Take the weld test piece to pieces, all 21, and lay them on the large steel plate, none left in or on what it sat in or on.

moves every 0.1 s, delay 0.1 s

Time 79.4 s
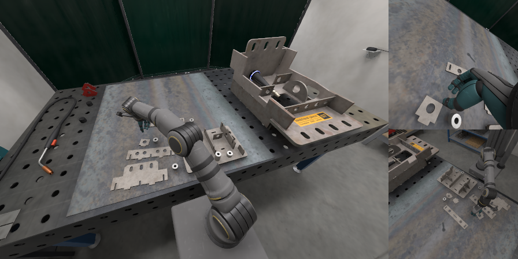C547 R431632381484596478523525594020t512523605i518556605m504555605e495575316

R565481478504531491500
R570494477503532490500e525468475
R573500478502532489500
R573501479500531489500
R573502478499531489500
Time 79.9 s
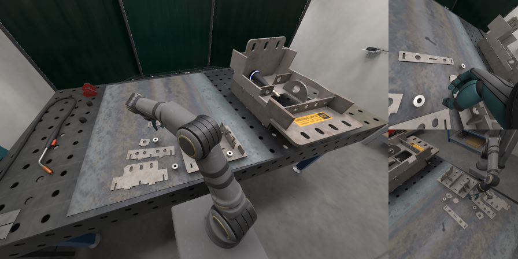C547 R461623372490599492569513571020t512523605i518556605m504555605e508557302

R571502478498530489500
R571504479498528490500
R562507482498524491500
R548512486498518494500
R529513491498511496500
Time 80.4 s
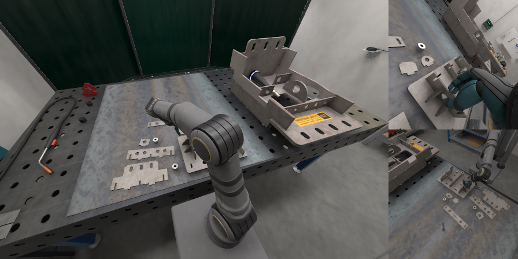C547 R491625363501600492593502536020t512523605i518556605m504555605e515552296

hold
R505503499499502499500
hold
hold
hold
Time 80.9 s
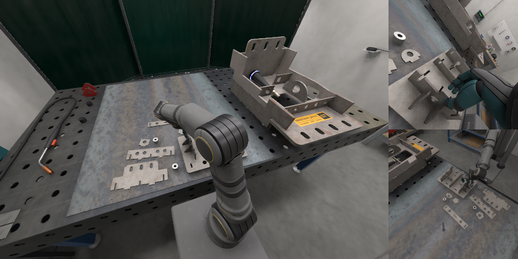C547 R497627361502600491596500529020t512523605i518556605m504555605e515552296

hold
hold
R500501501
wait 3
R502508502
R502516503
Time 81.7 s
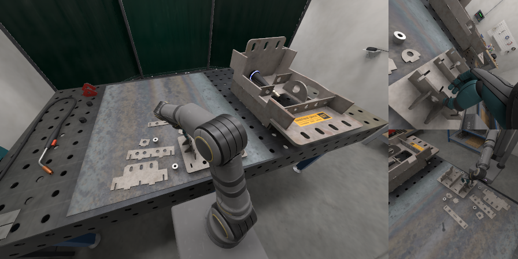C547 R497628362502600491596500529020t512523605i518556605m504555605e515552297

R502522503
R500520502
R500514501
hold
hold
